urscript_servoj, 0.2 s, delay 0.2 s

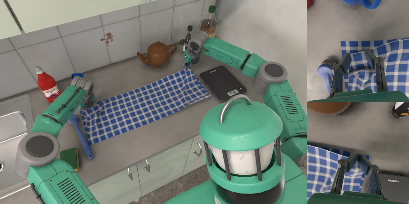R joints 95 26 85 55 87 74 -151, 743 -286 64, 30 0 -95, 2 -100 0, 3. L joints 107 26 57 68 -79 -61 49, 706 273 35, 30 5 -95, 16 -99 0, 35. Torso joints 305. Base. Camera 12 226 884, 55 -24 -80, -40 -92 0
servoj([1.6558, 0.4528, 1.4776, 0.9549, 1.5132, 1.2919, -2.6369]) # right
rq_move(248) # right
servoj([1.8727, 0.4466, 0.9870, 1.1921, -1.3807, -1.0570, 0.8523]) # left
rq_move(177) # left
set_torso([0.305])
set_base([0.000, 0.000, 0.0000])

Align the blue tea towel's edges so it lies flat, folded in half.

rq_move(255) # right
servoj([1.8467, 0.4329, 0.9651, 1.1751, -1.3864, -1.0280, 0.8883]) # left
set_base([0.000, 0.000, -0.0001])
